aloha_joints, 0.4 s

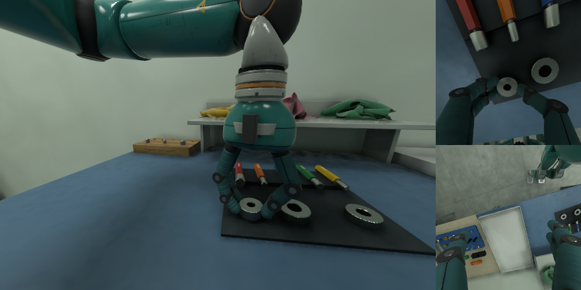R joints 146 21 78 87 53 115 -3, 332 -464 1255, 0 0 -100, 0 100 0, 126, tips 0 -75 146, 12 74 147, -12 74 147. L joints 103 51 -79 122 -91 83 0, 381 68 877, 0 0 -100, -5 -100 0, 27, tips 0 22 145, 12 -23 147, -12 -21 146. Torso joints 430. Base. Head 24 14. Camera 188 38 1015, 88 40 -25, 41 -91 0
[1.794, 0.895, -1.374, 2.124, -1.596, 1.450, 0.001, 0.21, 0.000, 0.022, 0.145, 0.012, -0.023, 0.147, -0.012, -0.021, 0.146, 2.547, 0.369, 1.357, 1.526, 0.917, 2.010, -0.050, 1.00, 0.000, -0.075, 0.146, 0.012, 0.074, 0.147, -0.012, 0.074, 0.147, 0.430, 0.000, 0.000, 0.000, 0.420, 0.248]

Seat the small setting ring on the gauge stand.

[1.853, 1.008, -1.325, 2.136, -1.480, 1.486, -0.073, 0.10, 0.000, 0.004, 0.138, 0.012, -0.007, 0.141, -0.012, -0.007, 0.142, 2.545, 0.366, 1.358, 1.529, 0.917, 2.009, -0.049, 1.00, 0.000, -0.075, 0.146, 0.012, 0.074, 0.147, -0.012, 0.074, 0.147, 0.431, 0.000, 0.000, 0.000, 0.420, 0.248]
